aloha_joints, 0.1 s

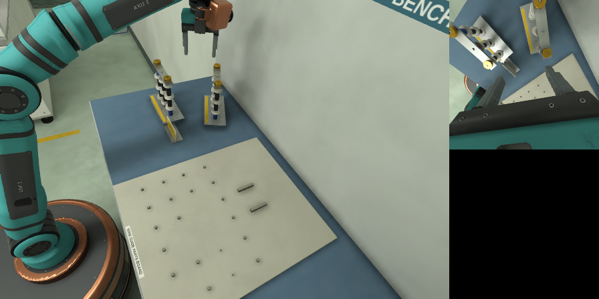R joints 4 14 61 0 105 126, 764 -47 308, 0 0 -100, 77 -64 0, 80. Base. Camera 304 -654 701, 48 45 -75, 76 -64 10
[0.067, 0.239, 1.062, 0.000, 1.837, 2.194, 0.73, 0.000, 0.000, 0.000]

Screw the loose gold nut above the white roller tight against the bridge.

done
